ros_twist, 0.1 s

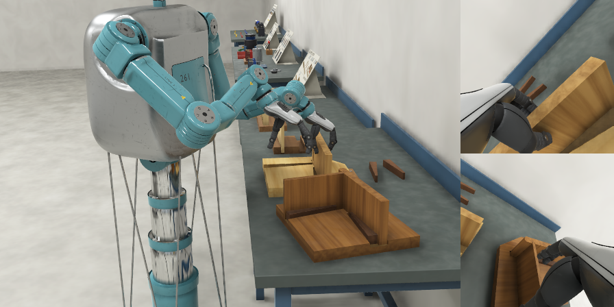R 408 32 209, 0 0 -100, 100 0 0, 96, tips 15 -12 123, 21 106 124, 4 106 125. L 429 322 114, -5 3 -100, -90 -43 4, 17, tips 16 -29 124, 21 -61 125, 5 -61 125. Base. Camera 894 -1436 679, -40 87 -30, 91 41 -4

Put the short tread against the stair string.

right_twist: {linear: {x: 0.000, y: 0.000, z: 0.000}, angular: {x: 0.00, y: 0.00, z: 0.00}}
right_gripper: {position: 0.096}
right_thumb: {thumb_x: 0.000, thumb_y: 0.000, thumb_z: 0.000}
right_index: {index_x: 0.000, index_y: 0.000, index_z: 0.000}
right_middle: {middle_x: 0.000, middle_y: 0.000, middle_z: 0.000}
left_twist: {linear: {x: -0.021, y: 0.024, z: -0.021}, angular: {x: -0.11, y: 0.00, z: 0.03}}
left_gripper: {position: 0.002}
left_thumb: {thumb_x: 0.000, thumb_y: 0.000, thumb_z: 0.000}
left_index: {index_x: 0.000, index_y: 0.000, index_z: 0.000}
left_middle: {middle_x: 0.000, middle_y: 0.000, middle_z: 0.000}
cmd_vel: {linear: {x: 0.000, y: 0.000}, angular: {z: 0.00}}
